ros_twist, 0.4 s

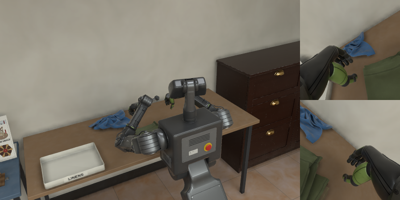R 591 -185 198, 21 2 -98, 97 9 21, 35, tips 15 22 124, 21 71 125, 4 72 125, -12 72 122, -27 74 109. L 581 67 198, 20 4 -98, -96 -19 -20, 34, tips 15 -22 124, 21 -71 125, 4 -72 125, -13 -72 122, -28 -74 109. Base. Camera -1005 641 1166, 82 -35 -45, -42 -91 -6

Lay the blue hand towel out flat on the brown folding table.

right_twist: {linear: {x: -0.005, y: -0.001, z: 0.003}, angular: {x: 0.00, y: -0.01, z: 0.00}}
right_gripper: {position: 0.035}
right_thumb: {thumb_x: 0.000, thumb_y: 0.000, thumb_z: 0.000}
right_index: {index_x: 0.000, index_y: 0.000, index_z: 0.000}
right_middle: {middle_x: 0.000, middle_y: 0.000, middle_z: 0.000}
right_ring: {ring_x: 0.000, ring_y: 0.000, ring_z: 0.000}
right_little: {little_x: 0.000, little_y: 0.000, little_z: 0.000}
left_twist: {linear: {x: -0.005, y: -0.001, z: 0.003}, angular: {x: 0.00, y: -0.01, z: 0.00}}
left_gripper: {position: 0.034}
left_thumb: {thumb_x: 0.000, thumb_y: 0.000, thumb_z: 0.000}
left_index: {index_x: 0.000, index_y: 0.000, index_z: 0.000}
left_middle: {middle_x: 0.000, middle_y: 0.000, middle_z: 0.000}
left_ring: {ring_x: 0.000, ring_y: 0.000, ring_z: 0.000}
left_little: {little_x: 0.000, little_y: 0.000, little_z: 0.000}
cmd_vel: {linear: {x: 0.068, y: 0.042}, angular: {z: 0.026}}
